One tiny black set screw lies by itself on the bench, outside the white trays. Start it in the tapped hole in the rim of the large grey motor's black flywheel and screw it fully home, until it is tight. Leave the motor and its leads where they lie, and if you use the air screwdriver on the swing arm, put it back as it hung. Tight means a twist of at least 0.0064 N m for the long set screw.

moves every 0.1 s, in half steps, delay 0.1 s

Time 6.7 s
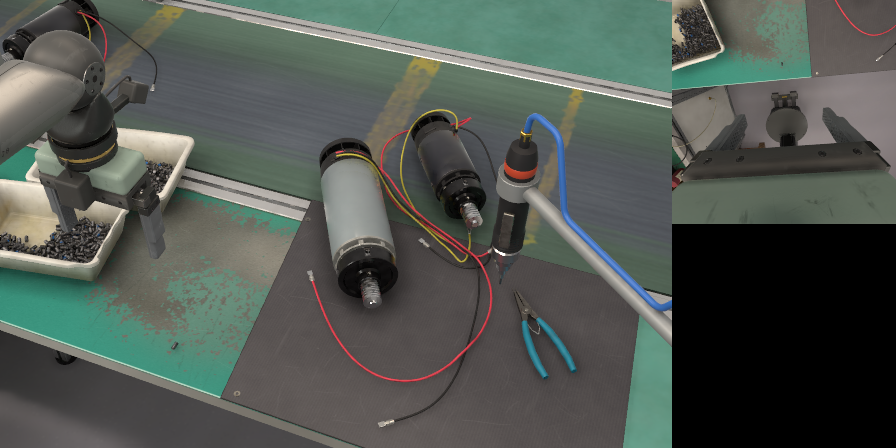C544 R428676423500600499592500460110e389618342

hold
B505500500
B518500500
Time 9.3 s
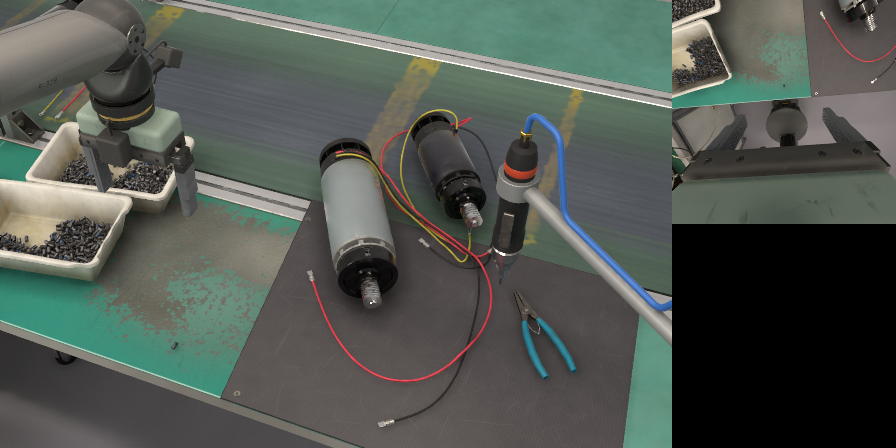C544 R436676441500600499592500460110e397601360

R500500500e504466506
Re502470507
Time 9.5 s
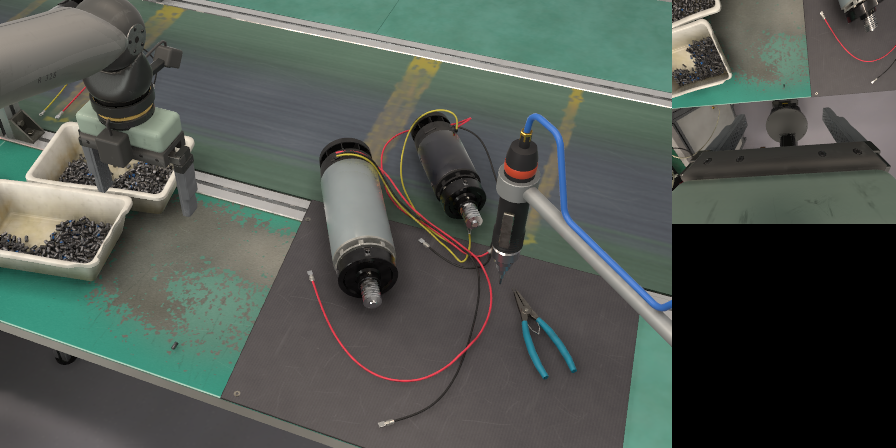C544 R436676441500600499592500460110e398597361

Re503476505
R500498500e503480503
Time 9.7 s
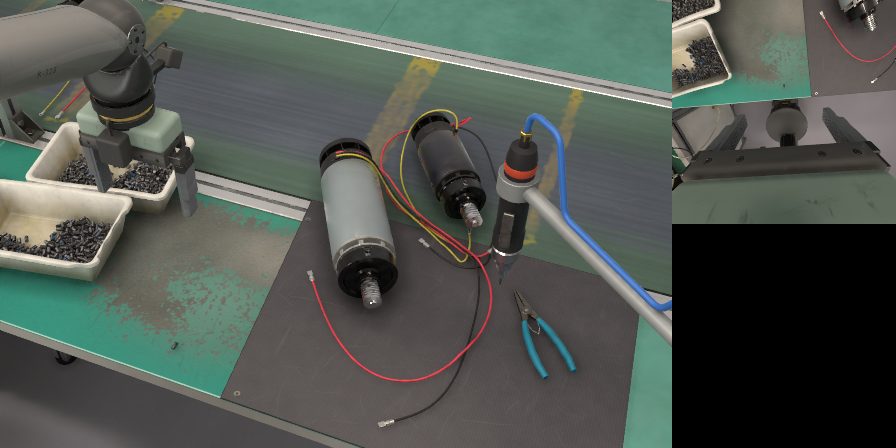C544 R436677441500600499592500460110e398594362

Re501486503
R500498500
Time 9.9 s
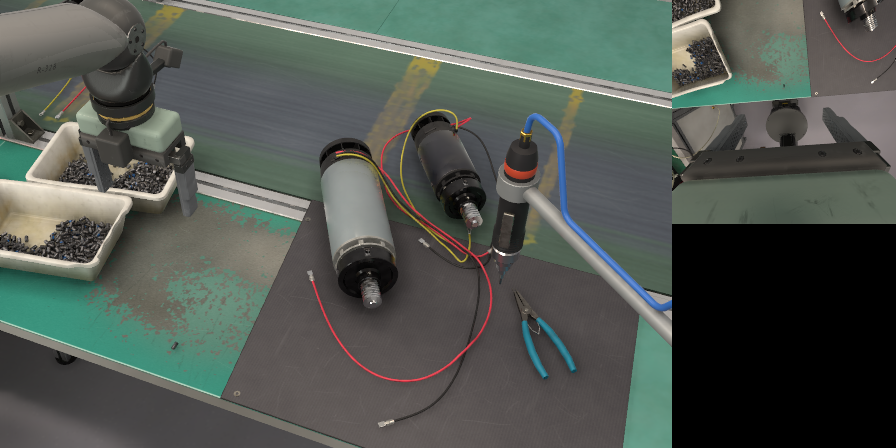C544 R436676441500600499592500460110e398592362

hold
hold
hold
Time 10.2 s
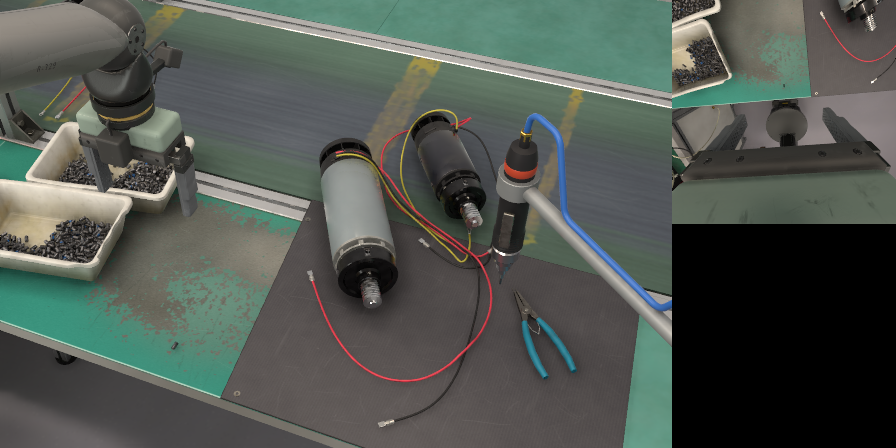C544 R436676441500600499592500460110e398591362

R499502502500500500492
R503516505503500499500
R506534513505500497481
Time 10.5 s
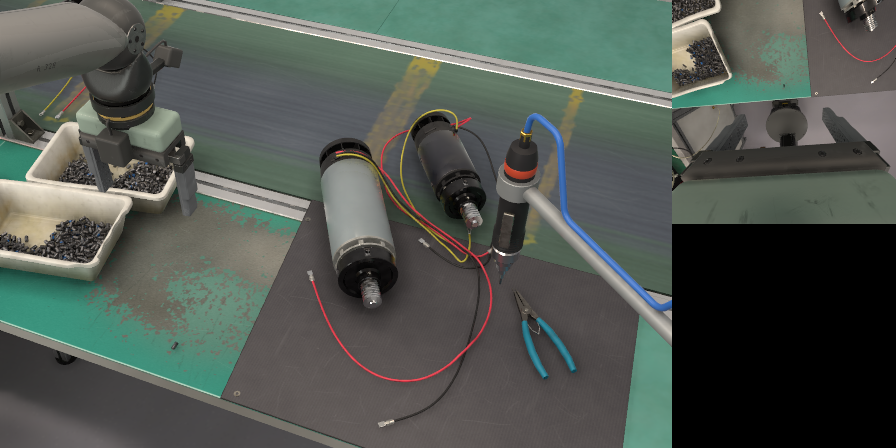C544 R436676441500600499592500460101e399591362

R512560521508500496500
R514586528512500495480
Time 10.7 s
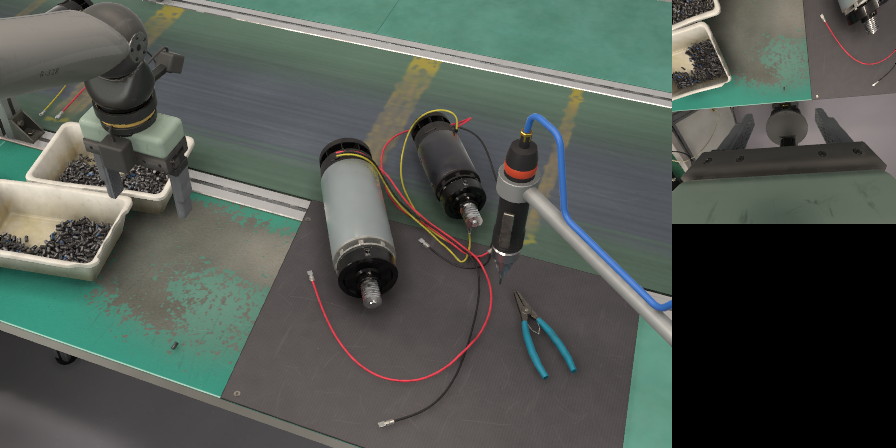C544 R436680442501600501592500460082e399592364

R515598526517500493500
R512602516522500490483
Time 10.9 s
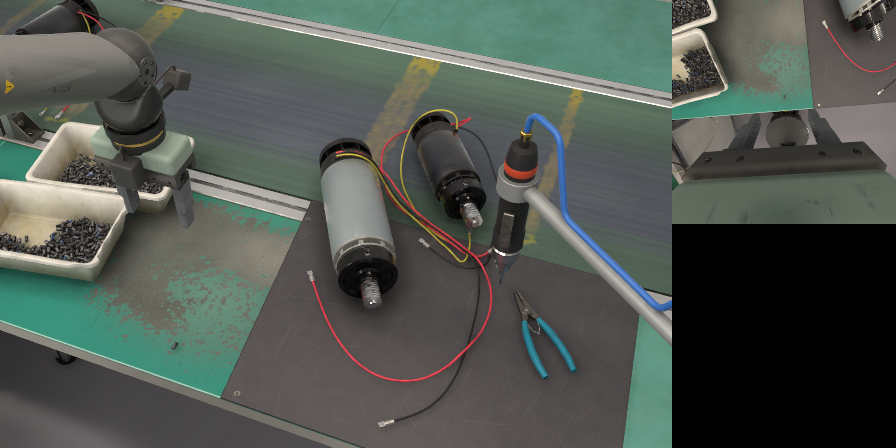C544 R438690445502600505592500460062e401594367

R503604497530500486500
R494602479537500484488
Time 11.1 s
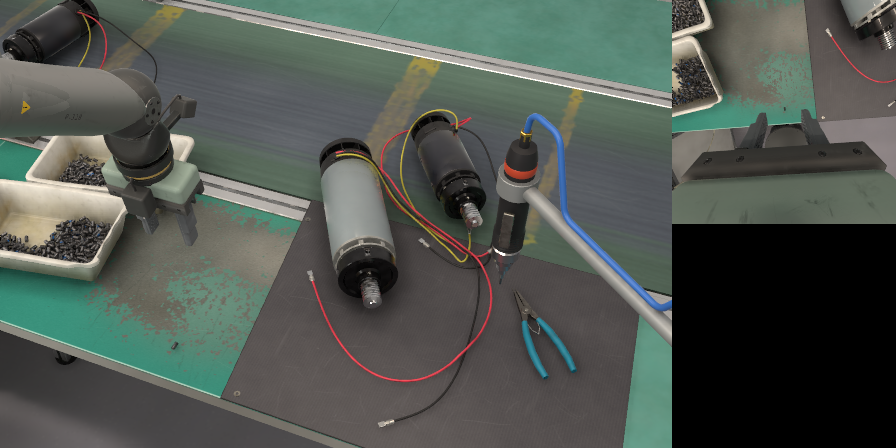C544 R439701447506599513592500460045e403595370

R488598465539500483500
R487588462537500482494
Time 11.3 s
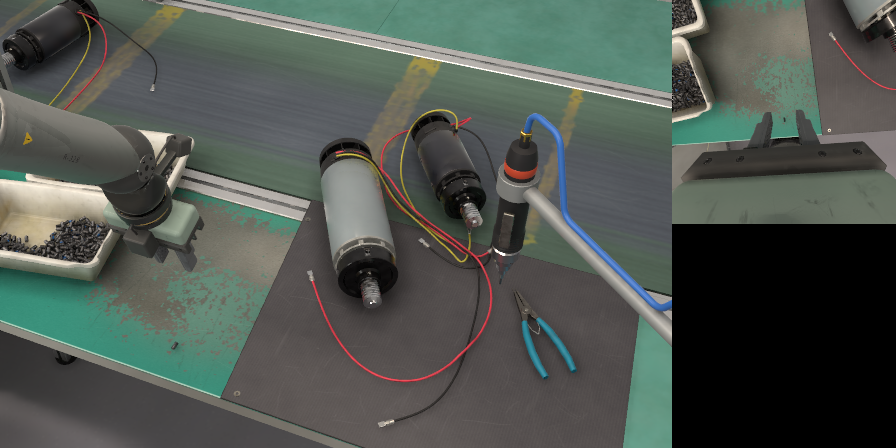C544 R439713445512596526592500460033e403595369

R490566467530500486500
R493540477520500492500
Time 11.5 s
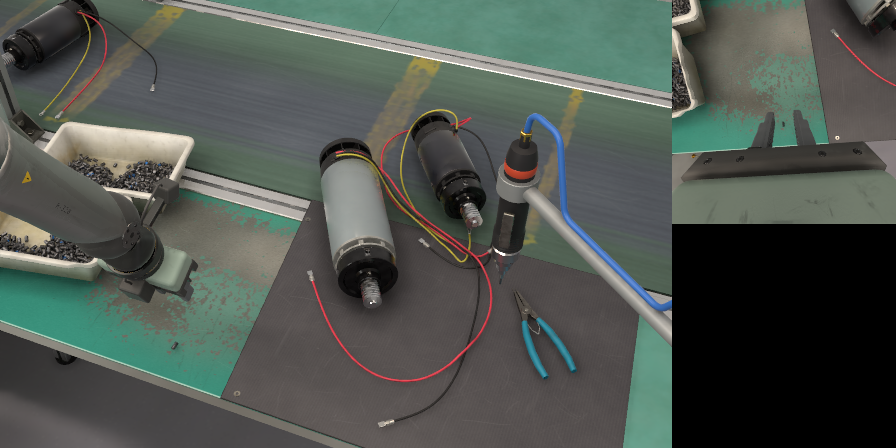C544 R438723441518590540592500460027e405596370

R497520491509500497500
R499506497
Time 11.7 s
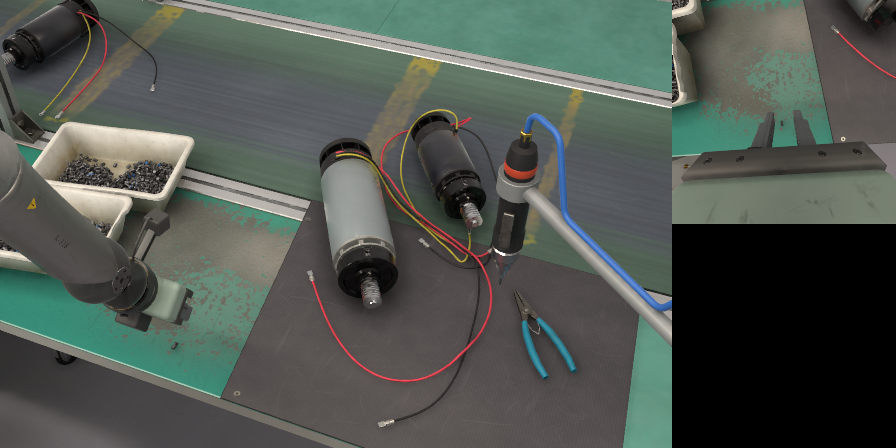C544 R437728439521586547592500460027e407597371

hold
hold
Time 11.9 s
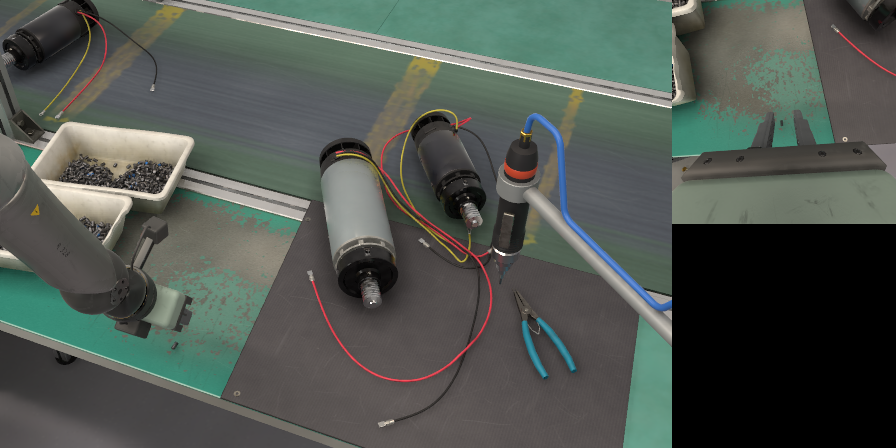C544 R437729438521585548592500460027e408598372

R498504499508500496500
R498508499520500492503
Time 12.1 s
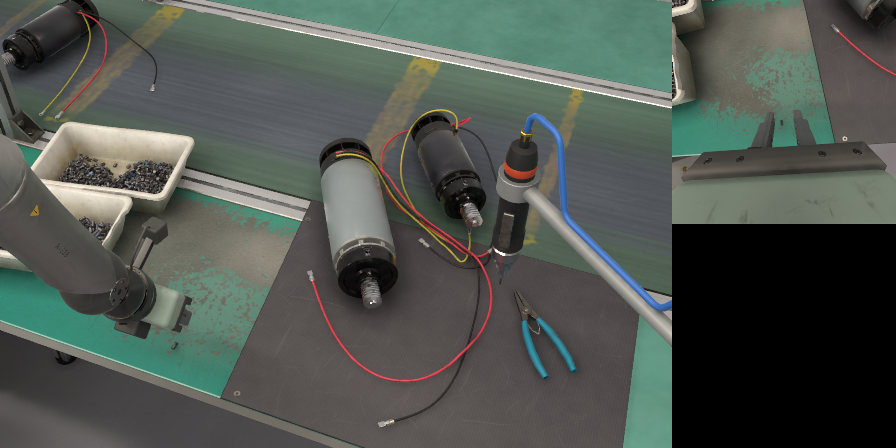C544 R437729438521585548592500460027e408598372

R496516501532500485500
R496522501544500481494
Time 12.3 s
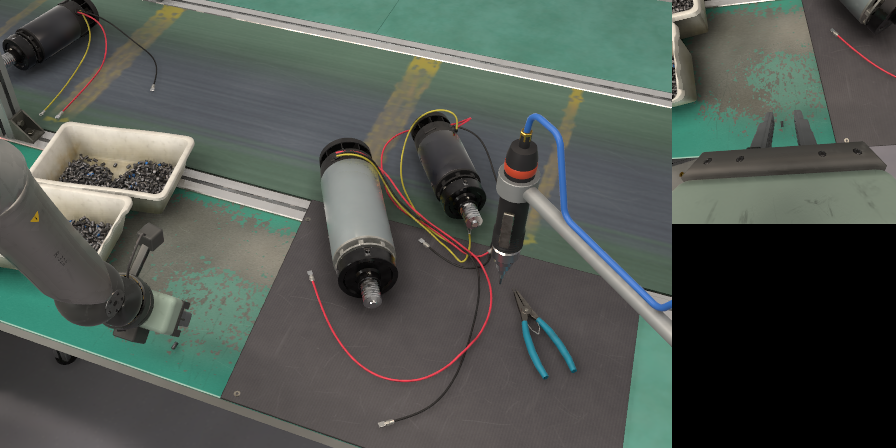C544 R436729438524581554592500460030e409599373

R494524498551500479500
R495524496553502477500
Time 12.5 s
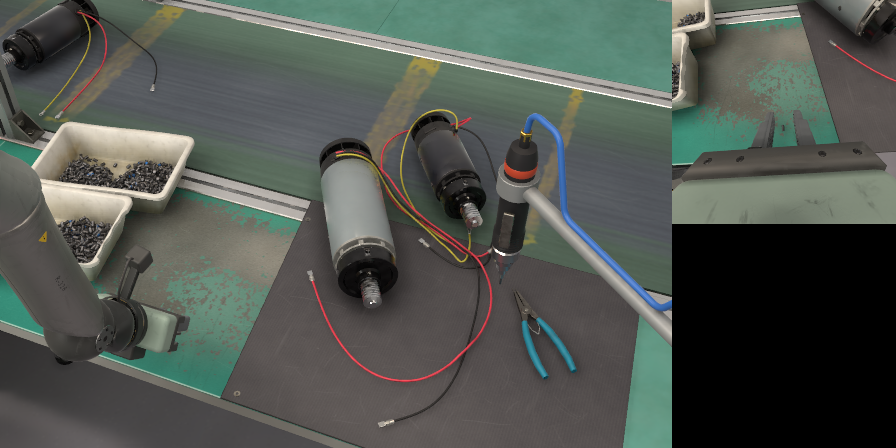C544 R436732439529569566592500460024e413603378

R492526498554502475500
R492528498552500477500
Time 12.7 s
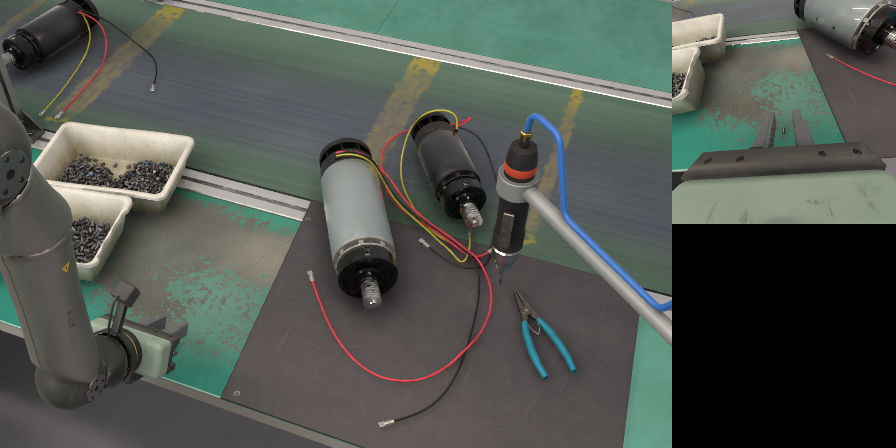C544 R435734438535552578591500459024e419614387

R496528499542500482500
R498526499530500486503
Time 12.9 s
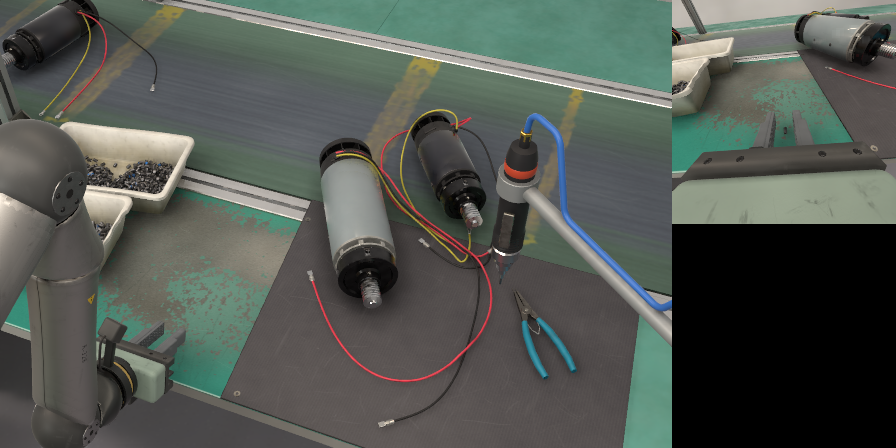C544 R434737438539533586591500459024e426629396

R500520500515500492500
R500514500505500497500
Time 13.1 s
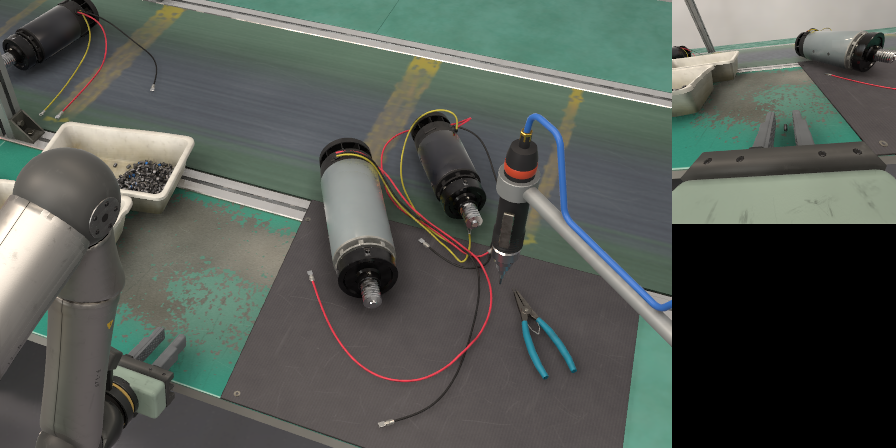C544 R434740438540521589591500459024e429641402

hold
R499504502500500500503
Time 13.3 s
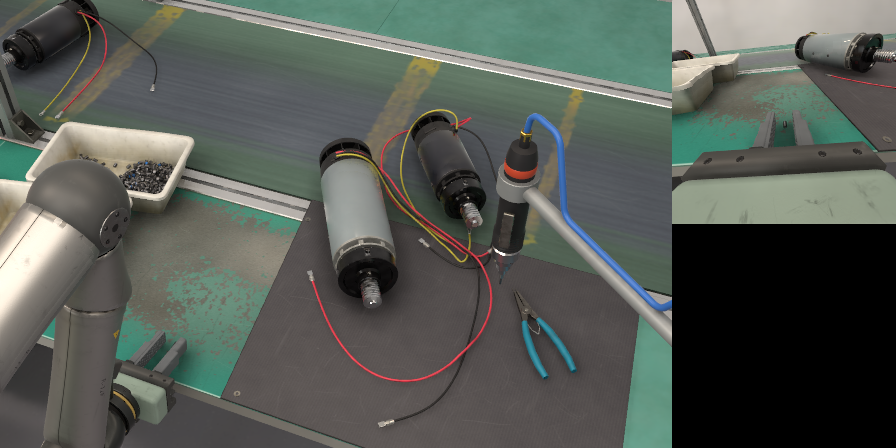C544 R434741438540518590591500459024e429645403

R500502500500500500495
R500500500
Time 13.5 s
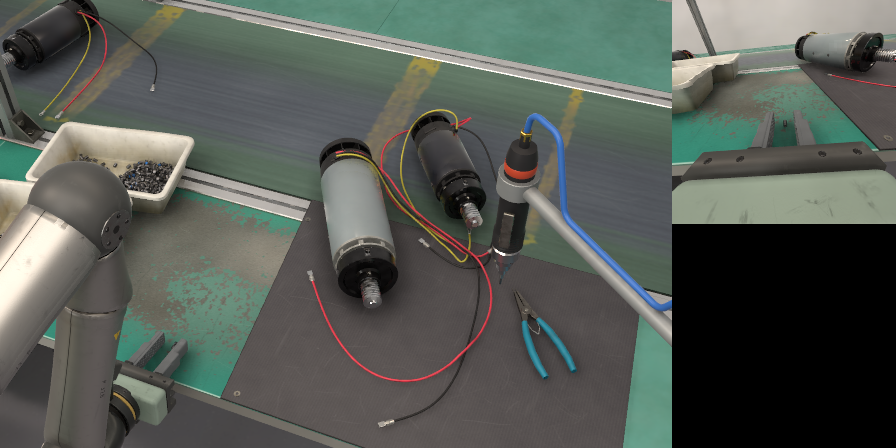C544 R434742438540518590591500459027e429645403

hold
hold
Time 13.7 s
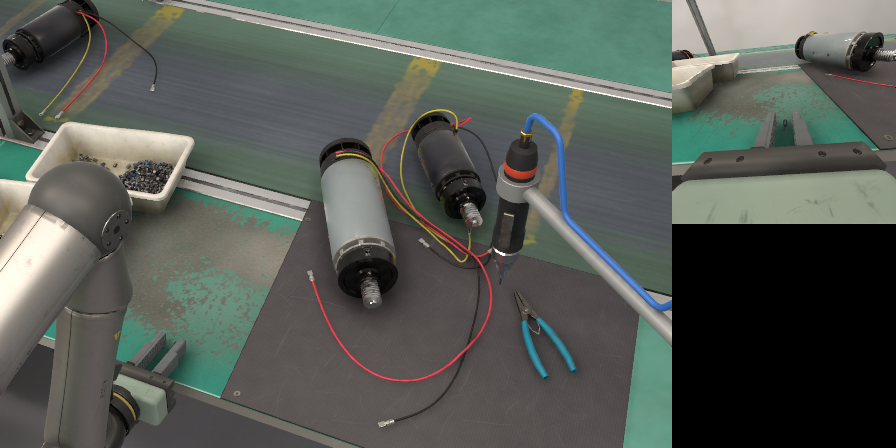C544 R434742438540518590591500459022e429645403

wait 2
R500502500
R500504500
R500504500
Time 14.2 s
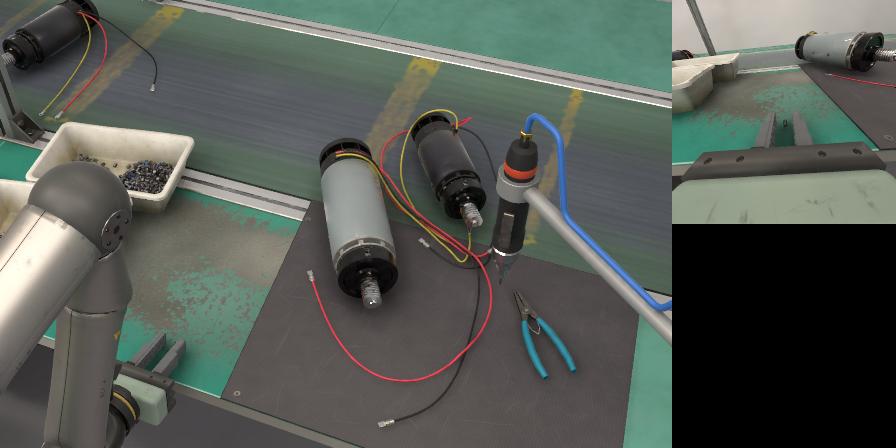C544 R434742438540518590591500459022e429645403

R500504500
R500504500
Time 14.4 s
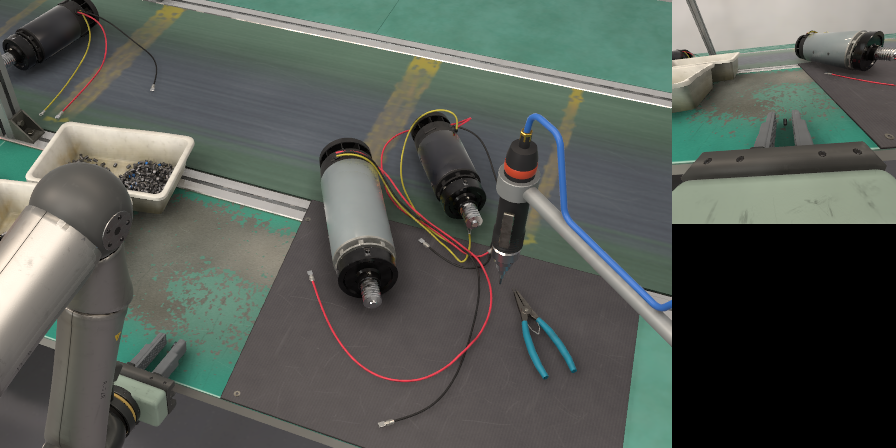C544 R434742438540518590591500459022e429646403

R500504500
R500500500
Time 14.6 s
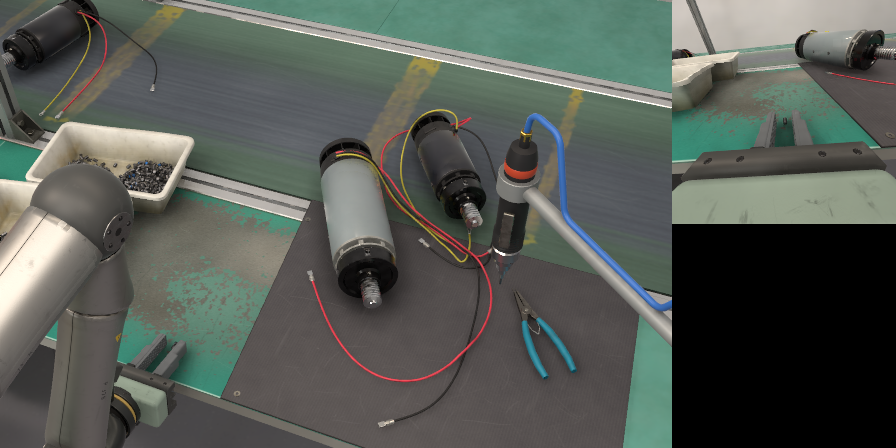C544 R434743438540518590591500459022e429646403

hold
hold
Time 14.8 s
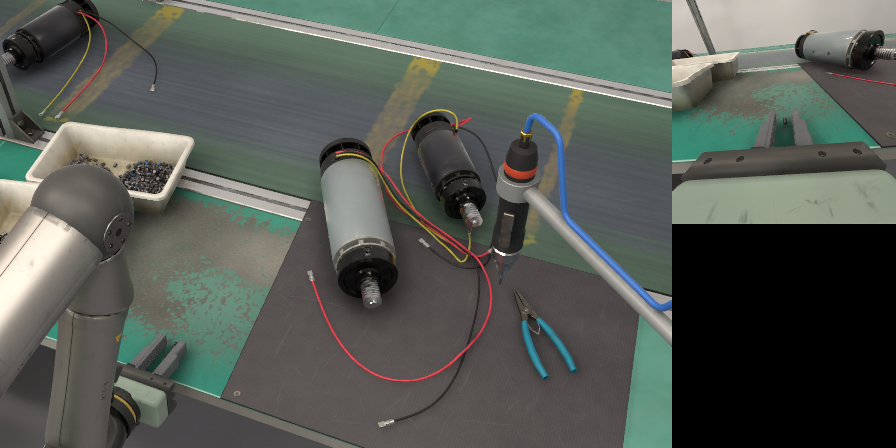C544 R434743438540518590591500459022e429646403

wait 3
R500500500500500500478
hold
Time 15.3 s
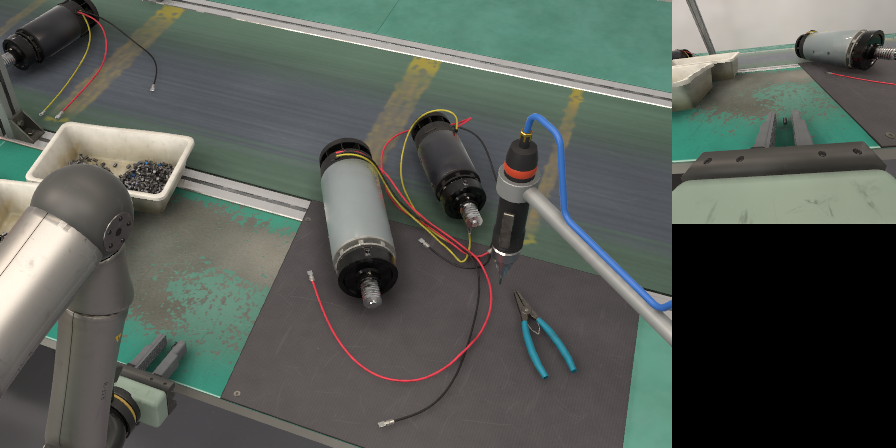C544 R434743438540518590591500459022e429646403

hold
hold
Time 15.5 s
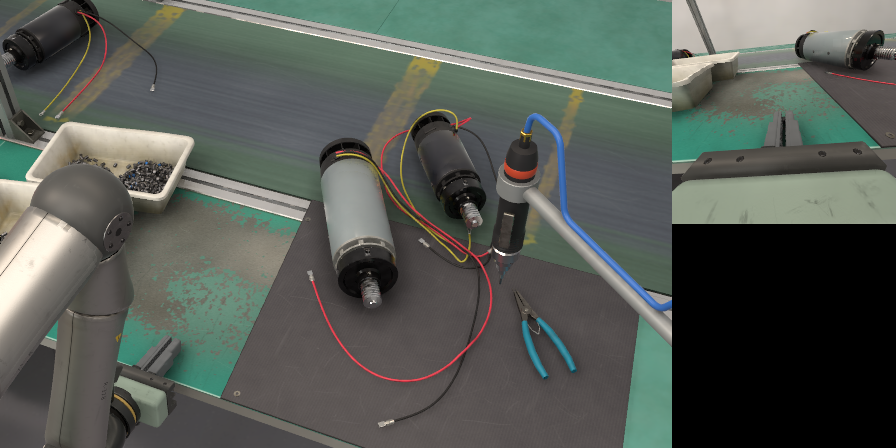C544 R434743438540518590591500459004e429646403

hold
hold
R502490501
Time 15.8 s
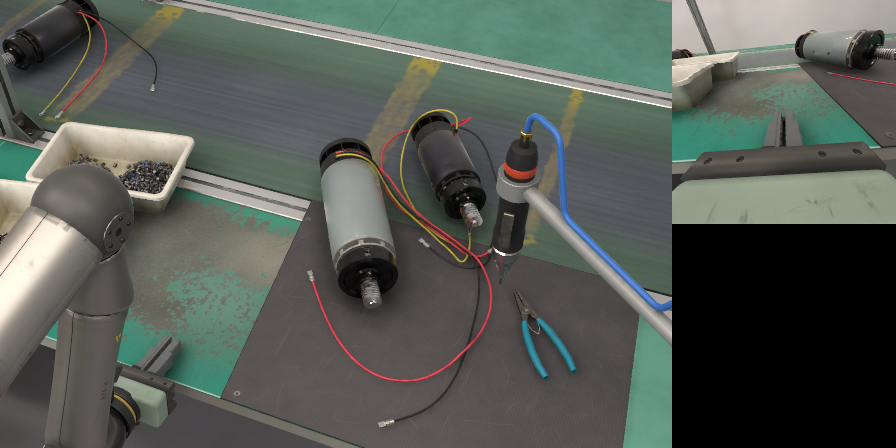C544 R434743438540518590591500459004e429646403

R504476501499502502500
R515464505493510508500
